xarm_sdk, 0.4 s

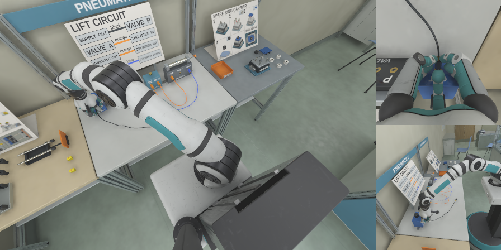R 693 339 61, 14 -1 -99, 81 57 11, 22, tips 0 -16 147, 17 -5 147, 14 14 144, 12 -17 93, -17 -9 145. Base. Camera -2 154 772, 41 -26 -87, -53 -85 0
arm.set_servo_cartesian([693.2, 339.4, 61.3, 173.6, 4.8, 124.7])
arm.set_gripper_position(118)
arm.move_thumb(0.0, -15.9, 147.0)
arm.move_index(17.5, -5.5, 146.7)
arm.move_middle(14.3, 14.3, 144.0)
arm.move_ring(12.2, -16.8, 93.1)
arm.move_little(-17.1, -9.1, 145.1)
base.move(0.0, 0.0, 0.0)

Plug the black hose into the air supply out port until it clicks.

arm.set_servo_cartesian([692.0, 340.1, 60.1, 173.5, 4.8, 124.7])
arm.set_gripper_position(127)
arm.move_thumb(0.0, -19.8, 144.7)
arm.move_index(16.4, -4.5, 145.9)
arm.move_middle(14.3, 13.3, 144.0)
arm.move_ring(12.1, -16.7, 93.1)
arm.move_little(-17.0, -8.9, 145.1)
base.move(0.2, 0.0, 0.0)
